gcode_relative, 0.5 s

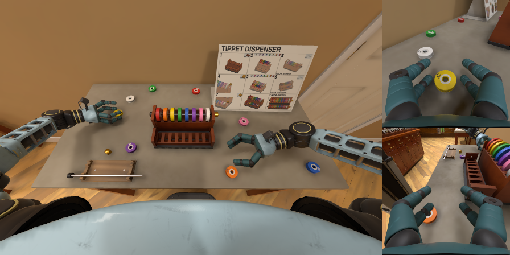R 292 -160 87, -15 91 -38, 99 15 -2, 53, tips 19 -35 131, 19 34 131, -19 34 131, -19 -34 131. L 539 385 33, 53 -76 -38, -82 -57 0, 57, tips 19 37 131, 19 -36 131, -19 -36 131, -19 37 131. Base. Head 0 58. Camera 122 1 542, 53 0 -85, 0 -100 0

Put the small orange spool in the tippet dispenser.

T1 G91 G1 X-32.8 Y-2.2 Z-45.5 A0.3 B-0.6 C0.3 S58.2
T1 M100 (thumb) 0.0 -1.4 0.0
T1 M100 (index) 0.0 1.0 0.0
T1 M100 (middle) 0.0 1.0 0.0
T1 M100 (ring) 0.0 -0.9 0.0
T2 G91 G1 X0.0 Y0.0 Z0.0 A0.0 B0.0 C0.0 S57.2
